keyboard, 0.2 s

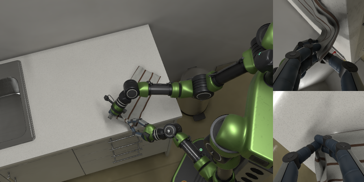R -140 1884 774, -31 94 11, 48 5 88, 0, tips 0 -2 144, 12 0 146, -12 10 145. L -40 1890 721, -81 19 55, -33 63 -70, 0, tips 0 9 145, 12 -3 148, -12 -2 147. Camera 1951, -1 90 43, 100 1 0

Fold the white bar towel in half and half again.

R> d3 r7 w7 k1 L> d4 r7 w7 k7 e2 j3
